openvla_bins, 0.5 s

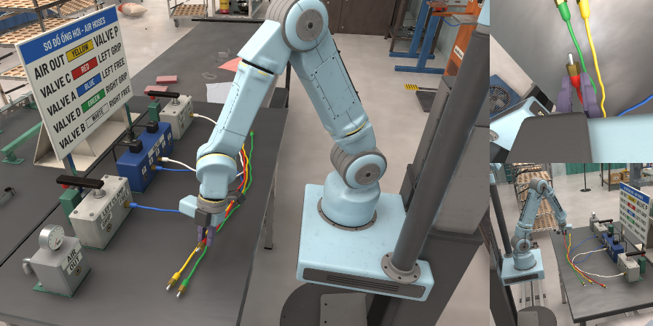R -86 180 824, -13 92 37, -86 -29 42, 13. Base. Camera 692, 0 -82 -58

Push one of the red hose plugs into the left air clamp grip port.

104 114 126 128 165 154 1 128 128 128
